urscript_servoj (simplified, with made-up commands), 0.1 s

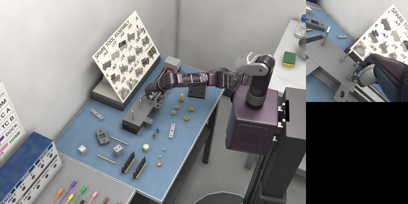R joints 17 47 -21 106 23 -72 43, 506 -305 945, 4 -3 -100, 96 -26 5, 0, tips 14 31 104, 14 47 105, 5 38 55, -9 35 48, -18 35 44. Torso joints 775. Base. Camera 199 943 2391, 15 -64 -75, -98 -21 -2
servoj([0.2951, 0.8157, -0.3635, 1.8462, 0.4038, -1.2588, 0.7457])
rq_move(255)
set_thumb([0.014, 0.031, 0.104])
set_index([0.014, 0.047, 0.105])
set_middle([0.005, 0.038, 0.055])
set_ring([-0.009, 0.035, 0.048])
set_little([-0.018, 0.035, 0.044])
set_torso([0.775])
set_base([0.000, 0.000, 0.0000])

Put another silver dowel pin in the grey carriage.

servoj([0.2872, 0.8132, -0.3642, 1.8379, 0.3986, -1.2449, 0.7460])
set_thumb([0.014, 0.038, 0.102])
set_index([0.015, 0.040, 0.103])
